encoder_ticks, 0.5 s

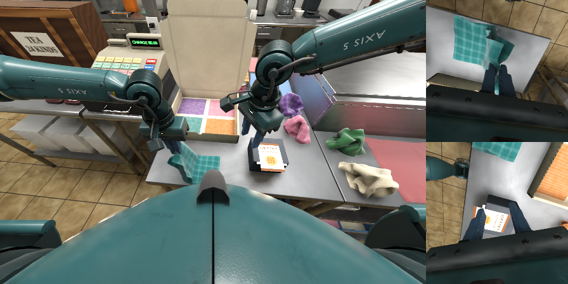R joints 128 28 -127 118 -66 62 -42, 375 -111 172, 0 0 -100, 91 42 0, 44. L joints 102 42 -106 123 -85 73 -106, 359 116 130, -1 -9 -100, 10 99 -9, 8. Torso joints 435. Base. Head 0 52. Camera 104 0 496, 62 0 -79, 0 -100 0
3504,2372,603,3395,1300,2753,1573,44,3212,2522,839,3451,1077,2881,841,8,435,0,0,2048,2048,2640

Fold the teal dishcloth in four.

3514,2439,599,3403,1290,2789,1530,44,3216,2441,830,3428,1069,2915,902,4,434,0,0,2048,2047,2639
